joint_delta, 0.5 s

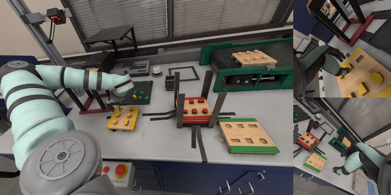R joints 117 52 -46 93 131 -120 81, 492 -56 422, 0 0 -100, 86 50 0, 26, tips 13 13 104, 13 66 105, 5 36 62. L joints 89 115 -99 127 -143 119 -65, 300 518 77, 0 0 -100, 55 -83 0, 28, tips 12 -19 104, 20 -60 105, 6 -60 105. Torso joints 175. Base. Head 46 33. Camera 168 65 499, 46 60 -65, 70 -70 -15

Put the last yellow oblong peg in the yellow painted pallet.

R500500500501500500500501t500499500i500501500m499500500 L487404559318479346254501t500500500i500500500m500500500 E499500
